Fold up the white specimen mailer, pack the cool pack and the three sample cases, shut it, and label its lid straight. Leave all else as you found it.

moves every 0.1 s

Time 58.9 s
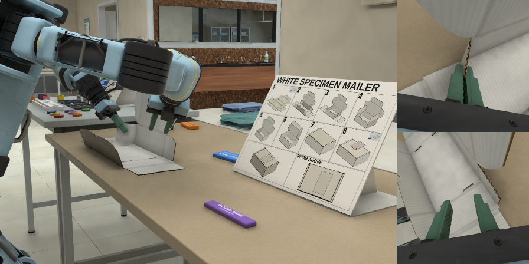C510 R471560583466574558594525522034e474510475 L434573652564576484488489401002e341499700

R523509501510486500504
R524511504510486500500
R524512505509486500500
R520511503507489500500
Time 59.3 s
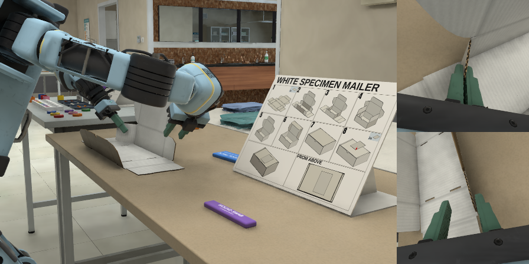C510 R481564584453565560587521545038e475516481 L434573652563576484488489401002e341499700

R515509502505492500500
R508505501503496499500
R502502500501499499505e501498501
hold
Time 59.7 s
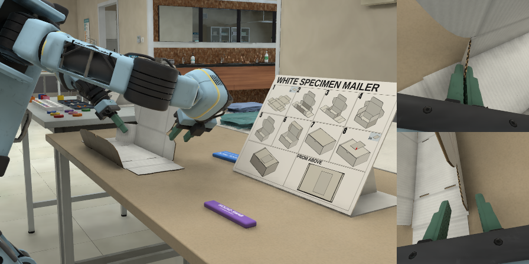C510 R484566584450563560584519550043e475519484 L434573652563576484488489401002e341499700

hold
R500500501500500500497
hold
hold
hold
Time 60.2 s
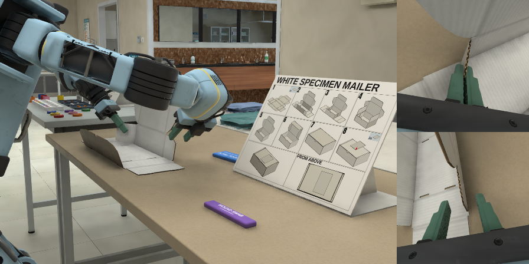C510 R484566585450563560584519550040e476518484 L434573652564576484488489401002e341499700

R499503502
R497505504500500500495
R494508506
R493509508500500500496
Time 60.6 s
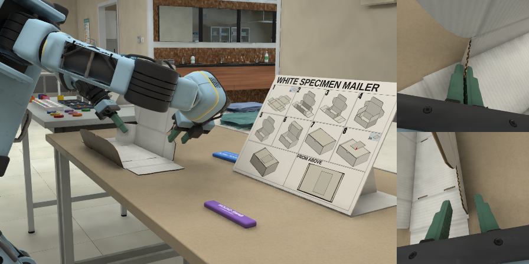C510 R482569587450563560584519550031e475519485 L434573652564576484488489401002e341499700

R492510509
R493510509500500500496
R493510509
R493509509
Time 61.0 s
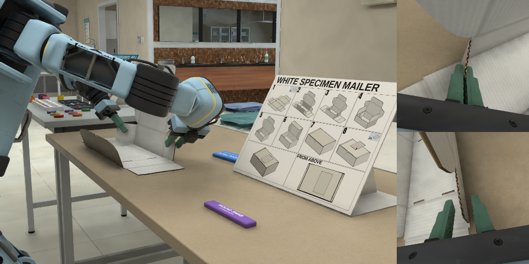C510 R479573591450563560584519550027e476522488 L434573652564576484488489401002e341499700

R494508507
R496506505
R498503503
R500501501500500500503
